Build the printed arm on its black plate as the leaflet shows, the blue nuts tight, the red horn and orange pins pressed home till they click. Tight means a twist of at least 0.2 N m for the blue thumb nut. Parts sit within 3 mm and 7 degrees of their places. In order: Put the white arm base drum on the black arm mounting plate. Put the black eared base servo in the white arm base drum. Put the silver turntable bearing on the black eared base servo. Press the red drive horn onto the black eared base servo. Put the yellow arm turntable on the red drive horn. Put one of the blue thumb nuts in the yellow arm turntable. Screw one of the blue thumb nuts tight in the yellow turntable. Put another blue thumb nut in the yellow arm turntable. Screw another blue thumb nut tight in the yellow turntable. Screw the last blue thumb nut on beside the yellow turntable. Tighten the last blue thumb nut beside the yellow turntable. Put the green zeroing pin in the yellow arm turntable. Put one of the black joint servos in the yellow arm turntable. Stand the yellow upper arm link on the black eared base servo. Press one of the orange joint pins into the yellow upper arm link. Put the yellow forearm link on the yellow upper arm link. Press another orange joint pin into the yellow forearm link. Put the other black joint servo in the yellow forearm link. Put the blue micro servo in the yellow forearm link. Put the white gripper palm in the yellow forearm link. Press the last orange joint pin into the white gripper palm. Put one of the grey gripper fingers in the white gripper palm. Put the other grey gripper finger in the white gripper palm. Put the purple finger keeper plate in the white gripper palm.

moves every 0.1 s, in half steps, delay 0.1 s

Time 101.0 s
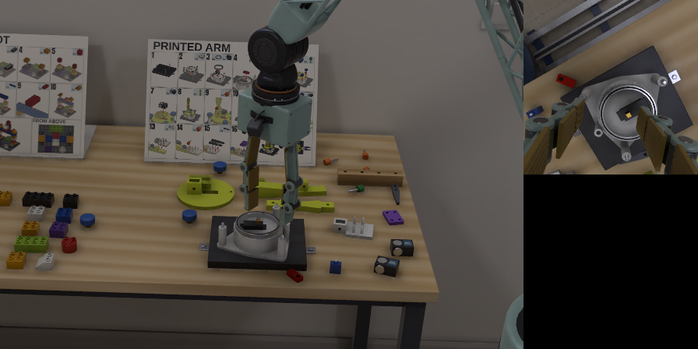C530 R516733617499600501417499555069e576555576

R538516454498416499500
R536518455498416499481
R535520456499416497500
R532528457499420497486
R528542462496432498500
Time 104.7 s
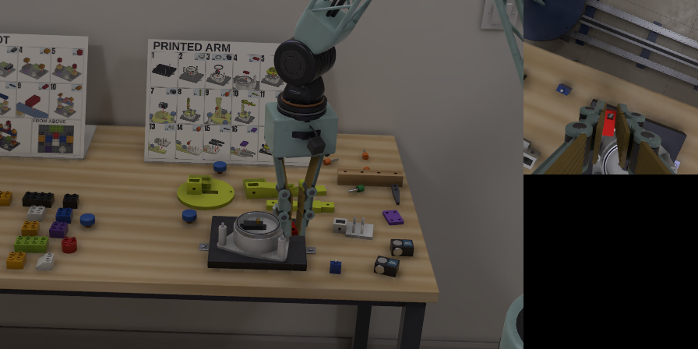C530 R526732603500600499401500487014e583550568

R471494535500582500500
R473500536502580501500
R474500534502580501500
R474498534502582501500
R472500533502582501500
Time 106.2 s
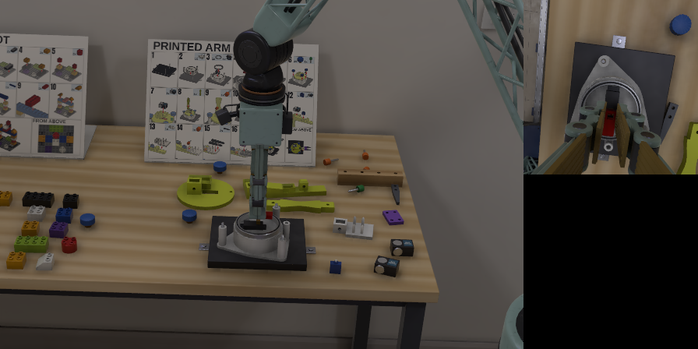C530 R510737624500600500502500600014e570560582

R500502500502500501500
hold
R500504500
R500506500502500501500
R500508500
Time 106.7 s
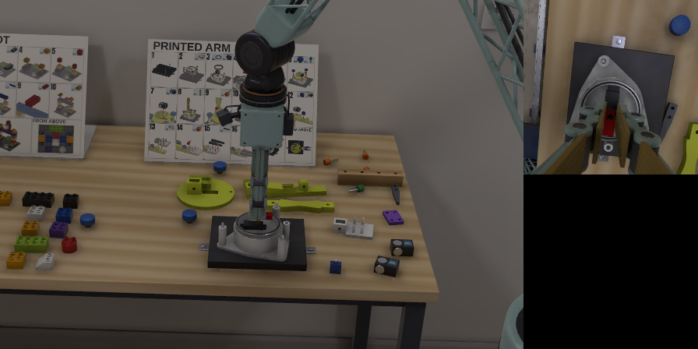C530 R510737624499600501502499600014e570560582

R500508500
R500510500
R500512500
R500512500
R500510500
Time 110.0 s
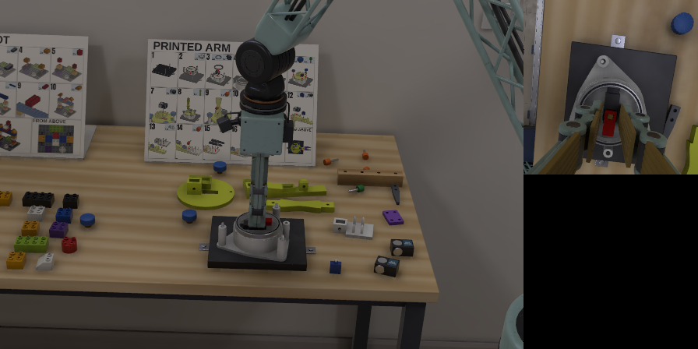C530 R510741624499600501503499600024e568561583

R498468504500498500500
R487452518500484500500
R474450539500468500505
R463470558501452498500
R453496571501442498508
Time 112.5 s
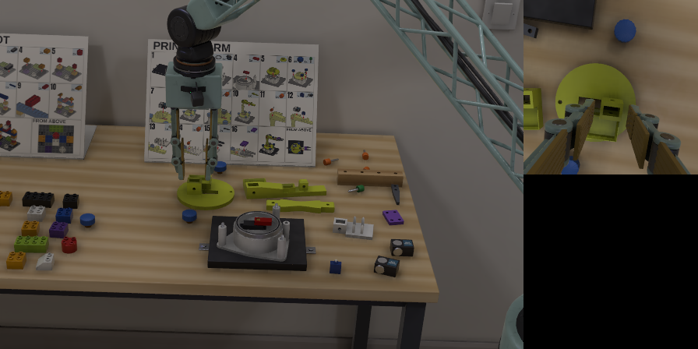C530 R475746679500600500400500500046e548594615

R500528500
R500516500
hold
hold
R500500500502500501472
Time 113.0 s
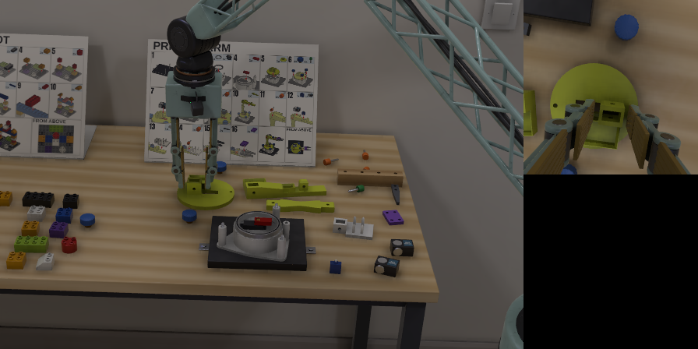C530 R475751679500600500400500500046e546597616

hold
hold
hold
hold
hold
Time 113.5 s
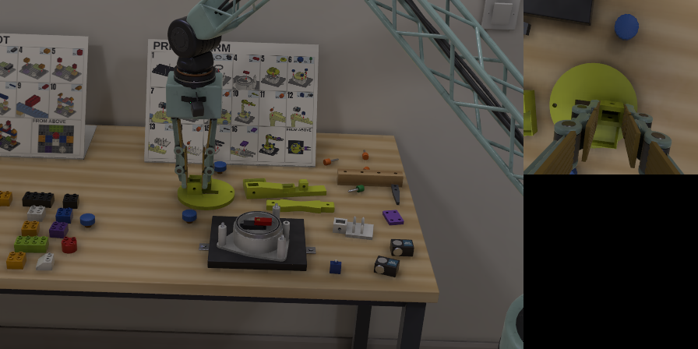C530 R475751679500600500400500500031e547596616

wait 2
R498486499
R501468498
R508448486
R518442469
R531446440498502499500
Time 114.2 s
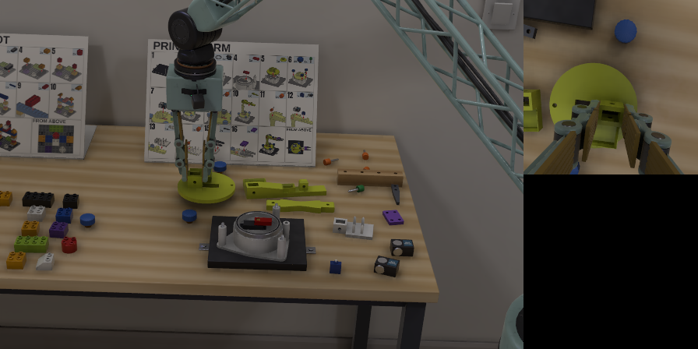C530 R476745678500600500400500500031e549593613

R548460412
R557468398
R559464397
R557464396495502496500
R557466396
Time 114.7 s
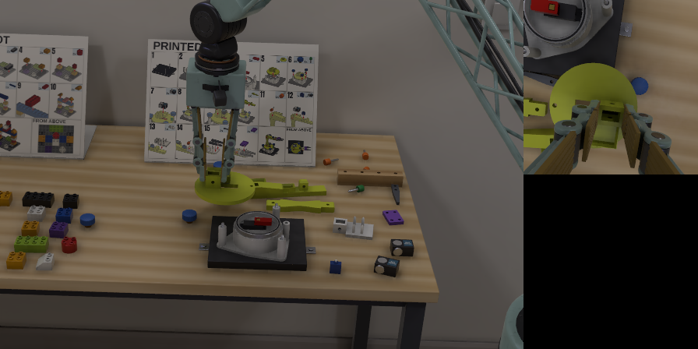C530 R488734655498600502400498501031e560573597

R557468398
R554472404
R543488423
R532506444495502498500
R517524472
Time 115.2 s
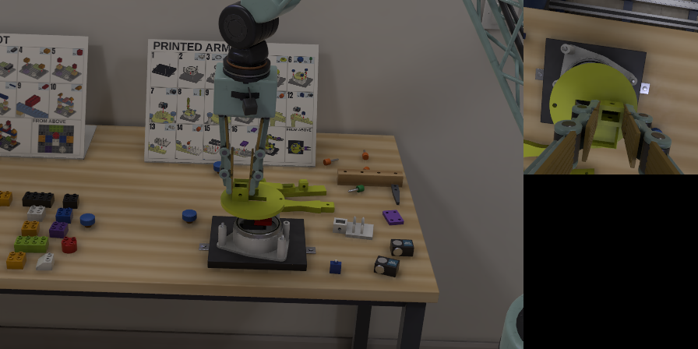C530 R502726628498600502400498502031e572558580

R506528492
R497520501
hold
R500498500
hold
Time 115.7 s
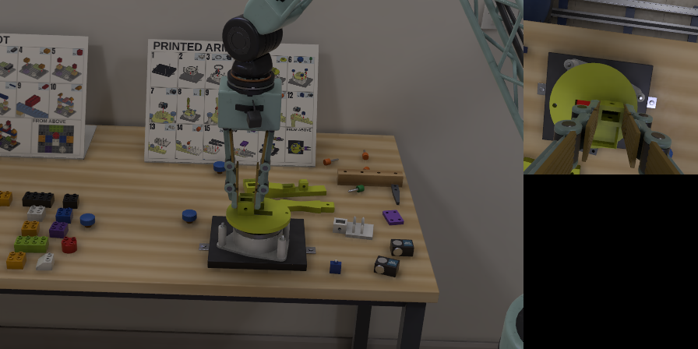C530 R504731625499600499400499503031e570559580

R500500500
R500502500501500498500
hold
R498504499
R500506500502498501500
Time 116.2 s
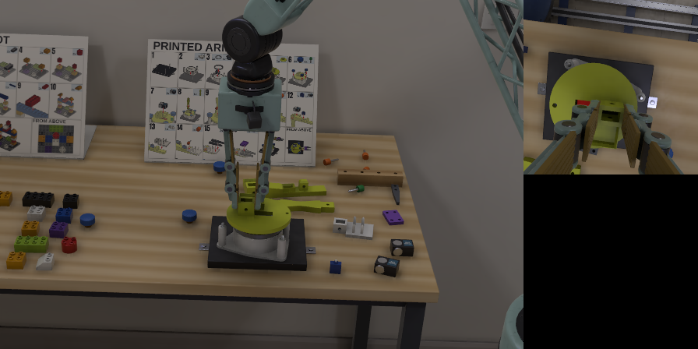C530 R504731625500600500400500503031e570559580

R500510500
R501508498500500500500
R500510500
R500514500
hold
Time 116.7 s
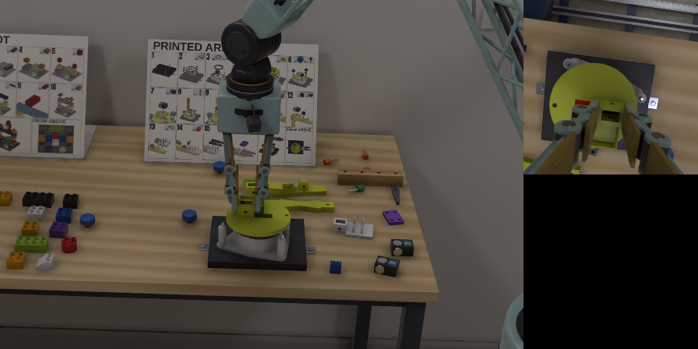C530 R504733625500600500400500502031e569560581

hold
R501508498
R501500498
R501494498
R500490500
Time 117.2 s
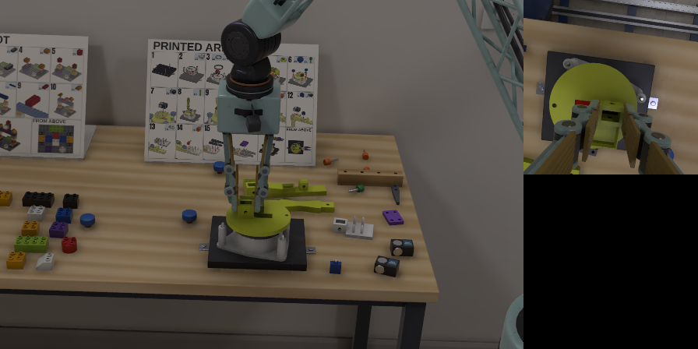C530 R504733624500600500400500502031e569560580

R500490500
hold
hold
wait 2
R501500498
R501504498
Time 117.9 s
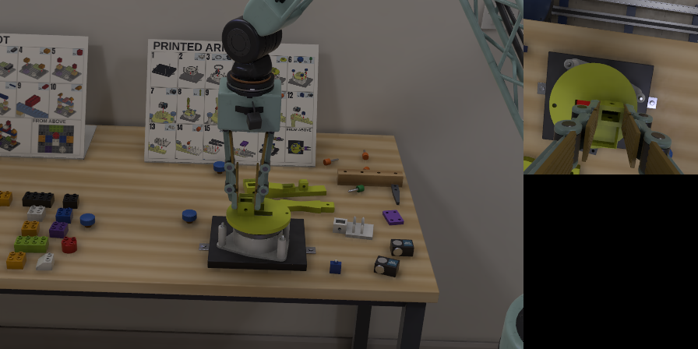C530 R504732624500600500400500503031e570559580

R500506500
R500508500
R500510500
R500510500
R500510500
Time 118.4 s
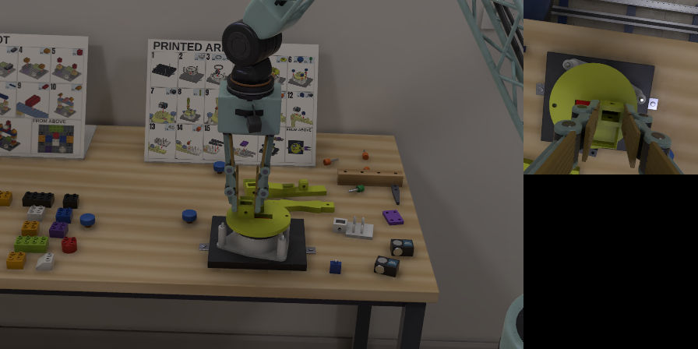C530 R504733624500600500400500503031e569560581

R500506500
hold
hold
R500502500500500500510
R500502500500500500509
hold
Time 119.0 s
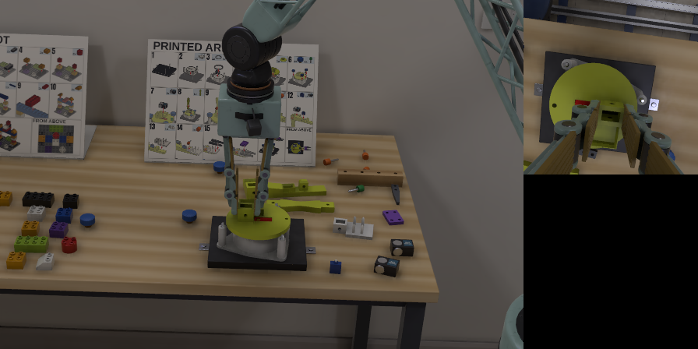C530 R504735624499600500400499503031e568561581

hold
hold
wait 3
R500486500
R499470502
R493450506500502500500
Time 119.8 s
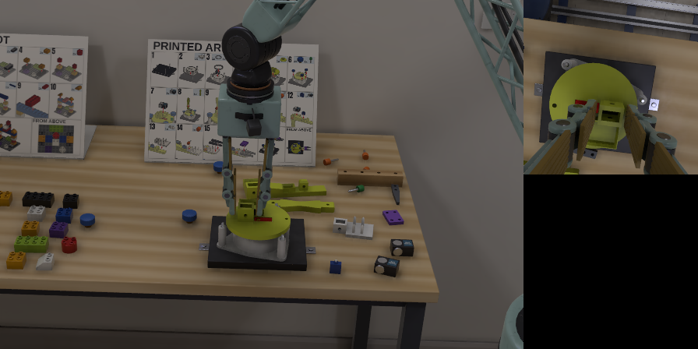C530 R504734624500600500400500503041e569560581

R482444516500504500500
R459468532500510500500
R438508551498516499503
R421538563498518499500
R417544568500520500504
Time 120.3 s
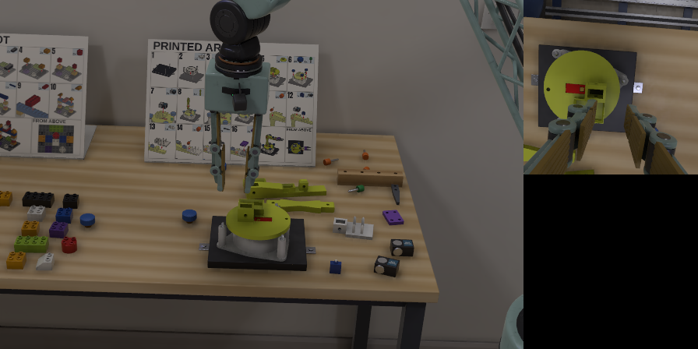C530 R496725631499600500400499510041e568561582

R418550566502520501500
R424558562502518501500
R445566545503512503500
R465570530504508506500
R483556514504504506500
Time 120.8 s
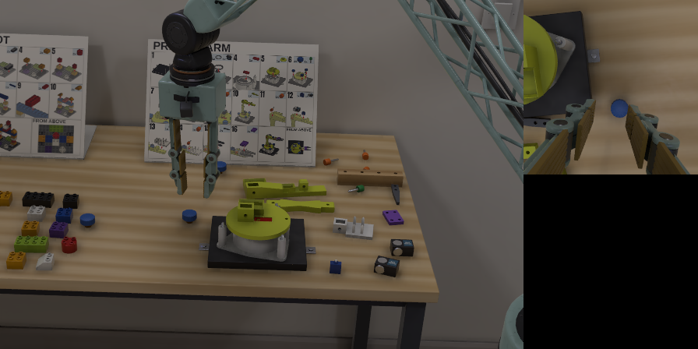C530 R476740647502600498403503526045e549580596

R495540506
R500520500
hold
hold
R502500501
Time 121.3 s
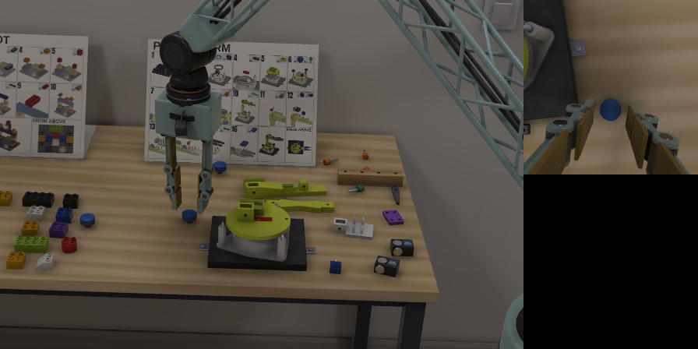C530 R474749649500600500404500527045e546585599

hold
hold
R500512500500502500500
R500522500500504500500
R498526499
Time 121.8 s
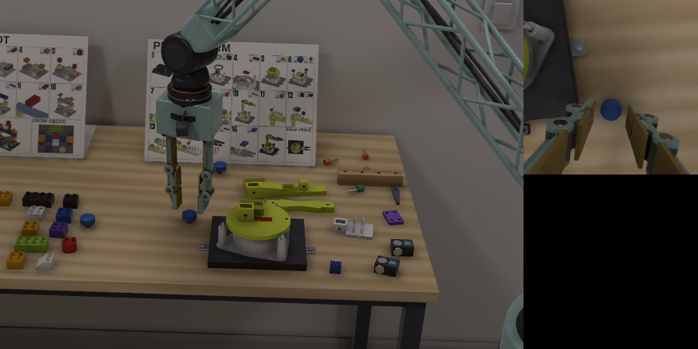C530 R474749649500600500404500528045e546585599

R500522500
R500514500
hold
hold
R500500500500500500473
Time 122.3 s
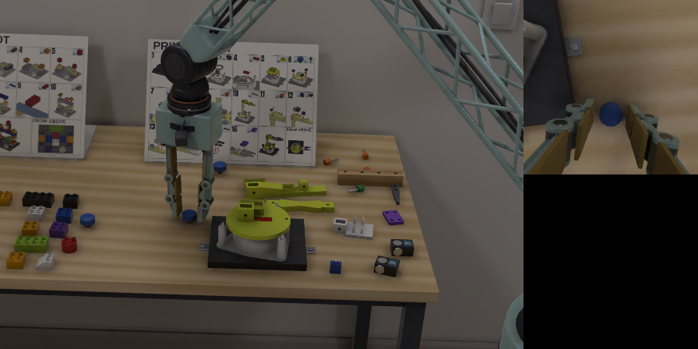C530 R474754649500600500404500529045e544588600

hold
hold
hold
hold
hold
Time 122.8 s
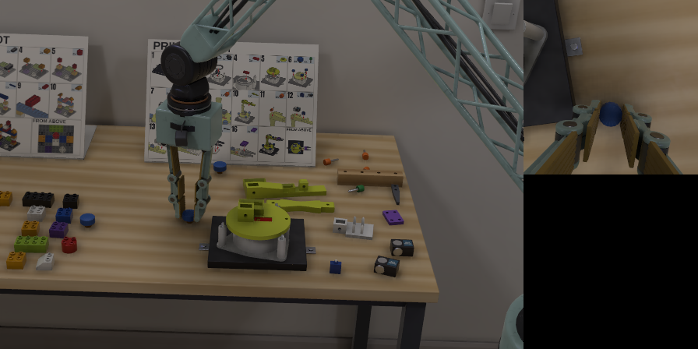C530 R474754649500600500404500529029e544588600

hold
hold
R500484500
R503466499
R517440497
R536424494500502500500
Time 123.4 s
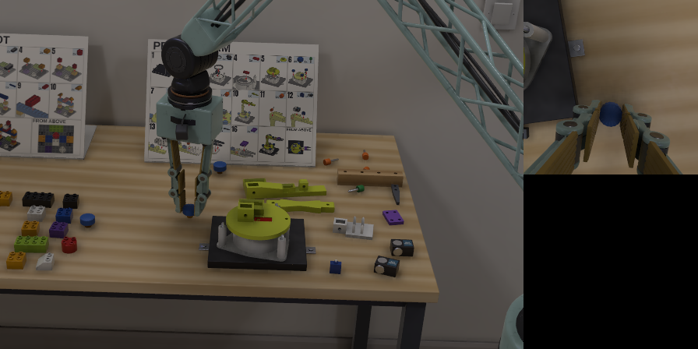C530 R474749649500600500404500529029e545586599

R568424489498504499500
R595438483499504497500
R613448478497504497500
R618450476498506495500
R615456479498506495500
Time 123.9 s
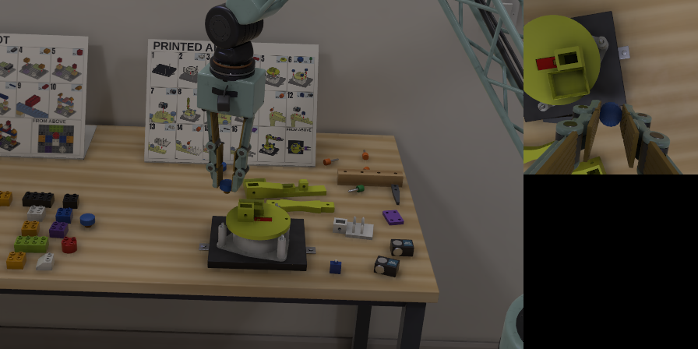C530 R497731645497600501405497532029e564568592

R609466481
R585498486496504494500
R558532489
R529546493
R510536498500500496500
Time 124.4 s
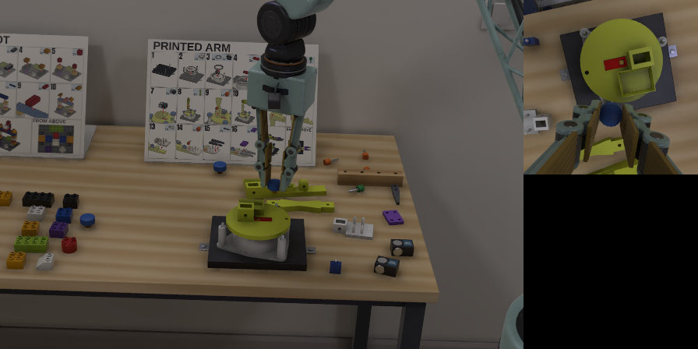C530 R520730640499600499407499536029e580557587

R500522500
hold
hold
hold
hold
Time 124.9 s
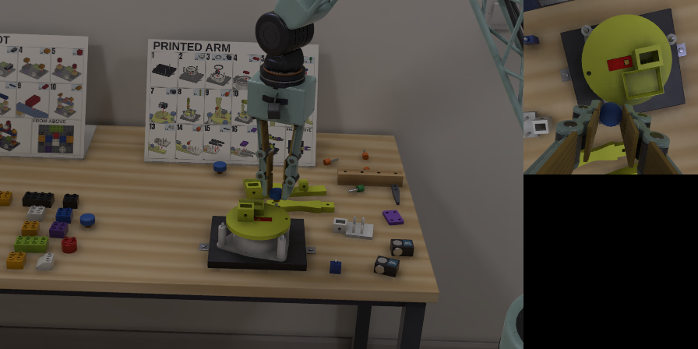C530 R520734640500600500407500536029e577559589

R500502500
hold
R500504500
R500506500
R500510500
R500510500
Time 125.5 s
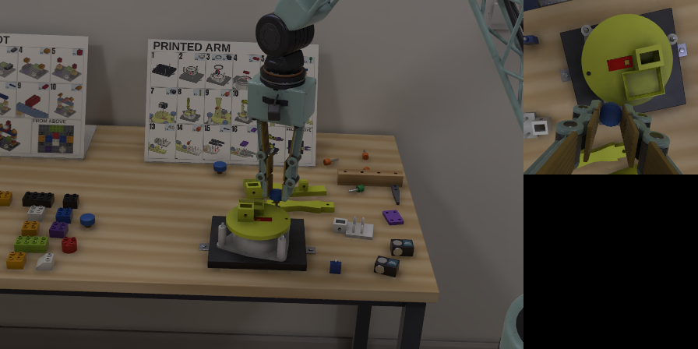C530 R520735640500600500407500536029e577560590

R500508500
R500506500
R500506500
R500504500499506502500
R500502500500534500500
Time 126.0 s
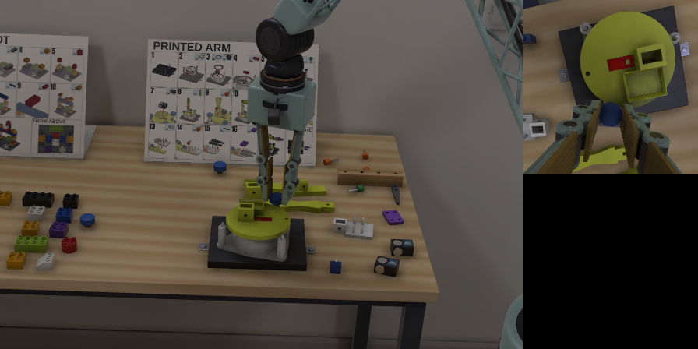C530 R520737640500600500407500536029e576561591

R500502500500564500500
R500502500499578502500
R500502500499574502500
R500502500500544500500
R500502500500514500500
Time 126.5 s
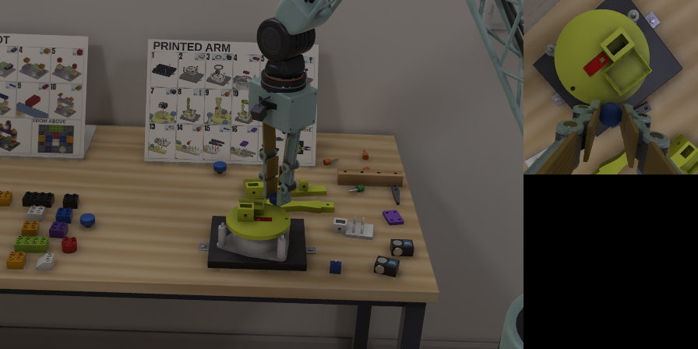C530 R520737640499600500439500579029e576561591

hold
hold
R500502500500500500510
R500502500500500500505
hold
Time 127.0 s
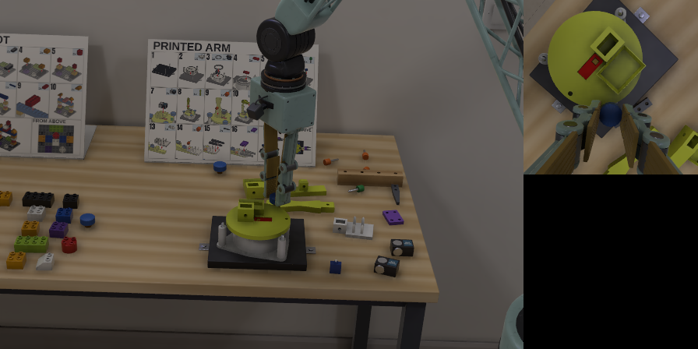C530 R520737640500600500444500583032e576561591

hold
hold
hold
R491500496
R474500489500502500500
R474500484
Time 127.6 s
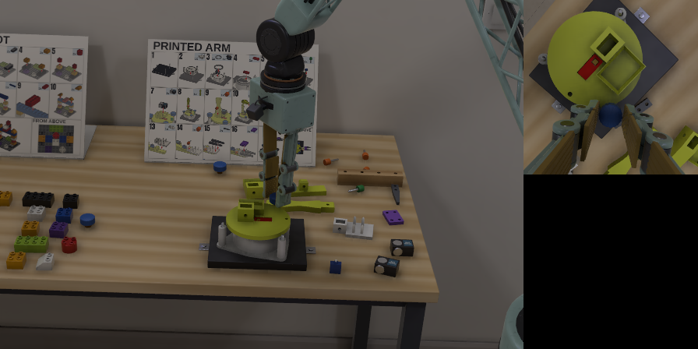C530 R520737640499600500444500583034e576561591

R491500485
R513500495500500500500
R526500510
R535500520
R538500523
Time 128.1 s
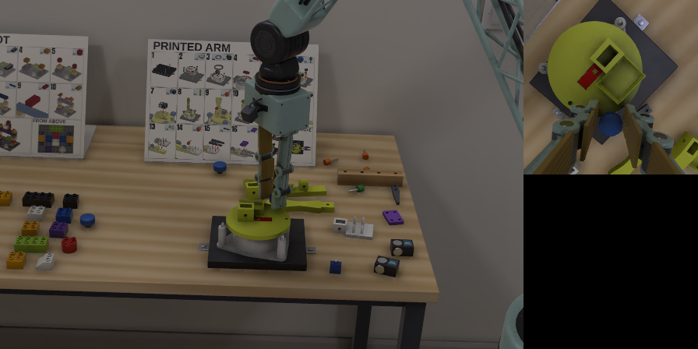C530 R519737638500600500445500583035e575561590

R528500521
R512500516
R490502507
R474502490
R465502480
